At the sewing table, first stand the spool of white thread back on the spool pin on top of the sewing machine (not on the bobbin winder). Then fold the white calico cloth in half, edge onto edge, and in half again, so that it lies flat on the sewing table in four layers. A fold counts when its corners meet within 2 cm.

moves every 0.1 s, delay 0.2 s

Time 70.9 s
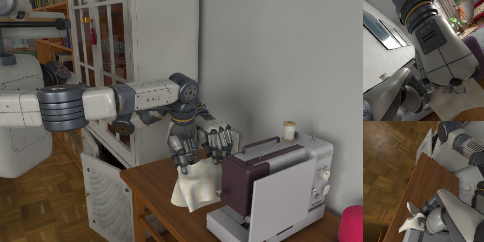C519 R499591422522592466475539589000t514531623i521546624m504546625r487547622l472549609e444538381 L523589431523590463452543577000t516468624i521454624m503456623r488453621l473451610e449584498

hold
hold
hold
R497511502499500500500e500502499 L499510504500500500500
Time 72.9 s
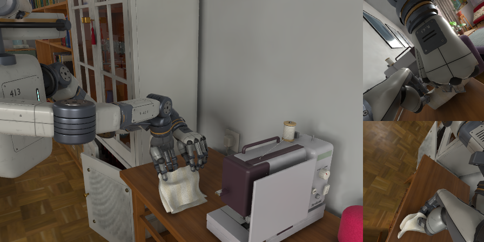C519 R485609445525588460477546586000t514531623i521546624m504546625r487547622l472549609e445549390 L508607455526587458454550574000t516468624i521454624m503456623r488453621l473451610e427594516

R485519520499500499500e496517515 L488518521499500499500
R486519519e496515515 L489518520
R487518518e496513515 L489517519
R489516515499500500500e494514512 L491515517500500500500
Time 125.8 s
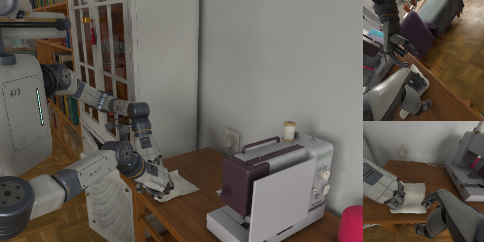C519 R477618441483588545597507522048t515515624i521578625m504578625r492530578l481532573e424575355 L470623471507599515470487595035t515479624i521428626m504428626r488428622l473425609e419577537

hold
hold
R501503500
R501506501 Li500499499
R500507501
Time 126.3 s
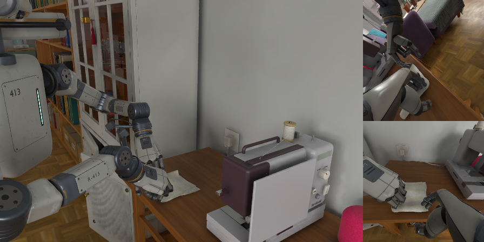C519 R477619441483587546597507522048t515515624i521578625m504578625r492530578l481532573e423576355 L470623470507599515470487595036t515479624i521428626m504428626r488428622l473425609e419577537

R500506500
R500505500
R500504501 Li500500501
R499503502
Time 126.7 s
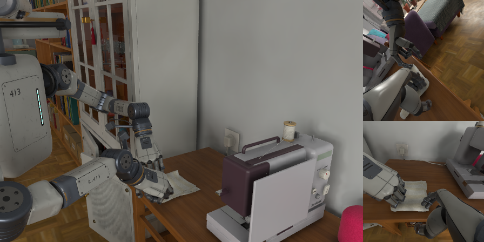C519 R477622441483587546597507522048t515515624i521578625m504578625r492530578l481532573e423578356 L470623470507599515470487595036t515479624i521428625m504428626r488428622l473425609e419577537

R499502503
R498501504
R498501504
R498501505500500501500
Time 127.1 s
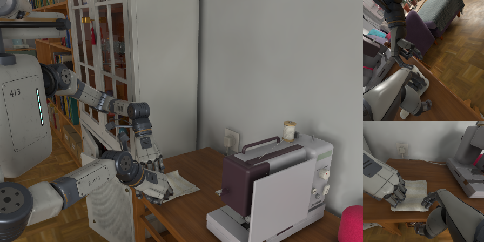C519 R477623442484587546597507522048t515515624i521578625m504577625r492530578l481532573e423578357 L470623470507599515470487595036t515479624i521428626m504428626r488428622l473425609e419577537

R498501505
R498501504
R498500504
Li500500499
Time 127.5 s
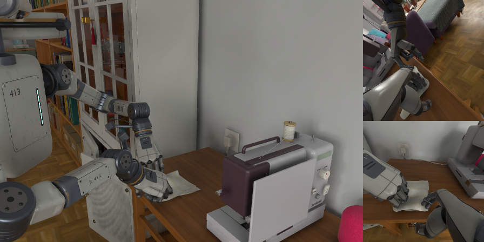C519 R476623444483587546597507521047t515515624i521578625m504577625r492530578l481532573e423579358 L470623470507599515470487595036t515479624i521428626m504428626r488428622l473425609e419577537

hold
hold
hold
Li500500501
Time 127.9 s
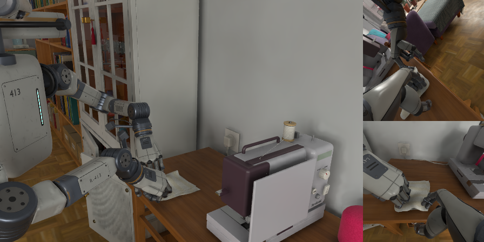C519 R476623445483587546597507522047t515515624i521578625m504577625r492530578l481532573e424579358 L470623470507599515470487595036t515479624i521428625m504428626r488428622l473425609e419577537

R500500500
R500499501
R500498501
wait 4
R501499500
hold
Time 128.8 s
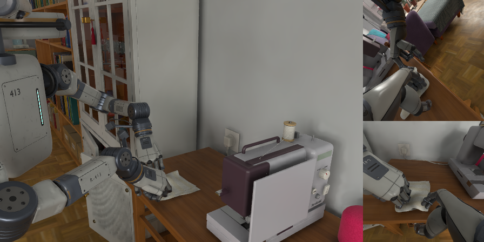C519 R475622445483587546597508522048t515515624i521578625m504578625r492530578l481532573e424579359 L470623470507599515470487595035t515479624i521428626m504428626r488428622l473425609e419577537

R500498500 Li500499499
hold
hold
hold
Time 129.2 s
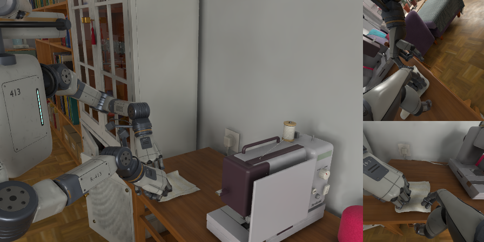C519 R476622445483587546597508522048t515515624i521578625m504578625r492530578l481532573e424579359 L470623470507599515470487595036t515479624i521428625m504428626r488428622l473425609e419577537

R500496498 Li500500501
R501493495501500500500
R503494490503500500500
R506497486505500501500
R507499484506501502500
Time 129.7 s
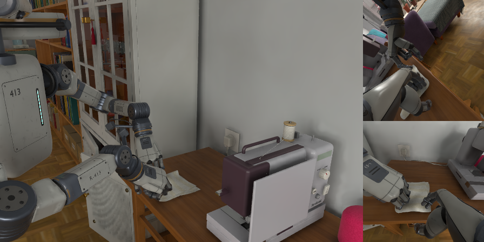C519 R476620444483587546597507522048t515515624i521578625m504578625r492530578l481532573e424578357 L470623470507599515470487595036t515479624i521428625m504428626r488428622l473425609e419577537

R506501484505501502500
R504505489504500501500
R502507494
R501509498
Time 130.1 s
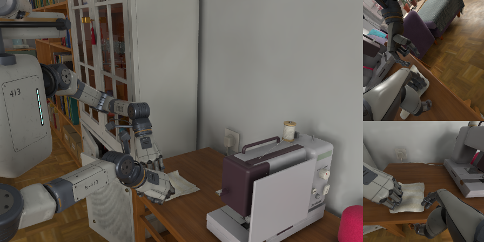C519 R478619437482583553597508521048t515515624i521578625m504578625r492530578l481532573e420577353 L470623470507599515470487595036t515479624i521428626m504428626r488428622l473425609e419577537

R500509499
hold
hold
hold
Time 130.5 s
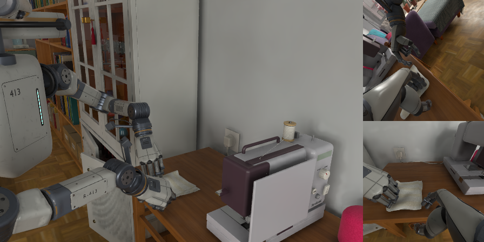C519 R479622436482582555597507522048t515515624i521578625m504578625r492530578l481532573e419578352 L470623470507599515470487595036t515479624i521428626m504428626r488428622l473425609e419577537

hold
R498500503
R496500506 Li500500499
R495500508
R496500507
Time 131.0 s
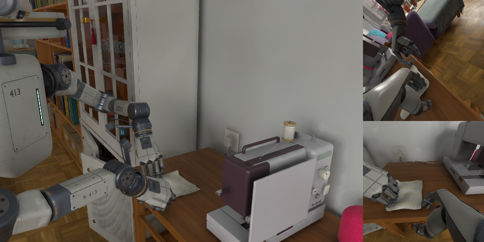C519 R479623436482582554597507522048t515515624i521578625m504578625r492530578l481532573e419578352 L470623470507599515470487595036t515479624i521428626m504428626r488428622l473425609e419577537

R497499506 Li500500501
R497499505
R497500505
R497500504
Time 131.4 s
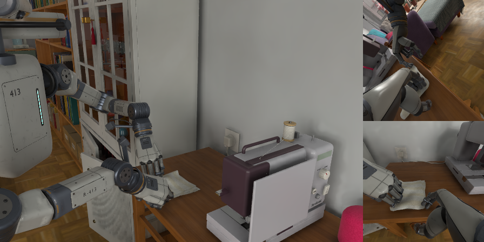C519 R477623439482582555597507522048t515515624i521578625m504578625r492530578l481532573e419579354 L470623470507599515470487595036t515479624i521428625m504428626r488428622l473425609e419577537

R498499504
R498499505
R497499505
R497500504
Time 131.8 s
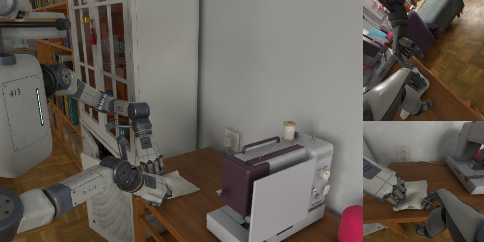C519 R476623441482582554597507522048t515515624i521578625m504578625r492530578l481532573e419580354 L470623470507599515470487595036t515479624i521428626m504428626r488428622l473425609e419577537

R499500503 Li500499499
hold
hold
hold
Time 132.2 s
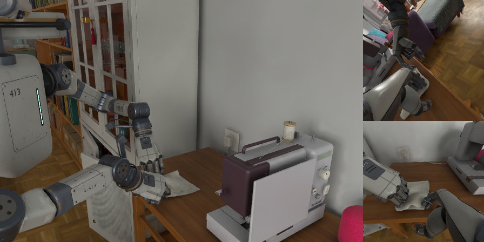C519 R475622443482582555597507522048t515515624i521578625m504578625r492530578l481532573e420581355 L470623470507599515470487595036t515479624i521428625m504428626r488428622l473425609e419577537

R500500501495500499500 Li500500501
R499500502489499497500e510494507
R499500503487499497500
R499500503487499497500
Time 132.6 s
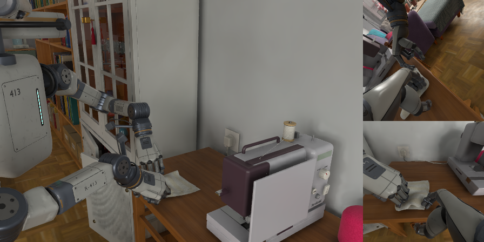C519 R475623443482585550597507522048t515515624i521578625m504578625r492530578l481532573e420580356 L470623470507599515470487595036t515479624i521428625m504428626r488428622l473425609e419577537

R499500503486499497500
R500500503486499497500
R500501503487499497500
R499501503487499497500
